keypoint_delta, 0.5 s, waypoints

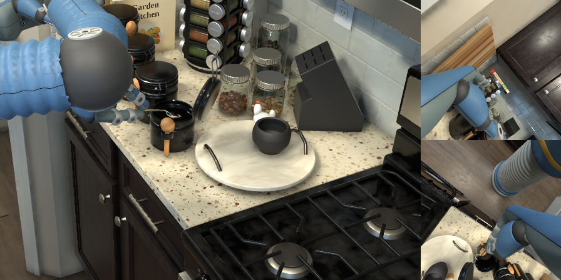R -122 794 1326, 65 55 52, -52 82 -22, 0, tips 26 64 198, 30 85 200, 11 71 102, -19 69 90. L -289 716 1665, 97 1 -22, -22 9 -97, 154, tips 26 17 196, 37 -167 199, 7 -168 200, -22 -169 194. Camera 1891, 3 55 84, 100 -5 0

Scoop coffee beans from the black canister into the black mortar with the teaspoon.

R509457597459565466444560456t503519494i503481492m500500500r500500500 L500500501499501499500500499
